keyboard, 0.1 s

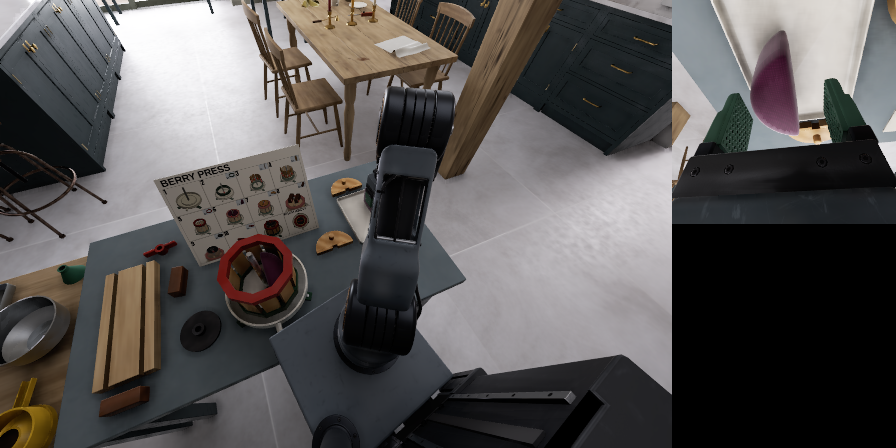R 150 643 557, -1 100 0, -92 -1 -40, 72. Base. Camera 1522, 0 82 57, 100 0 0

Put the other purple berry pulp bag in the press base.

> d4 f1 w1
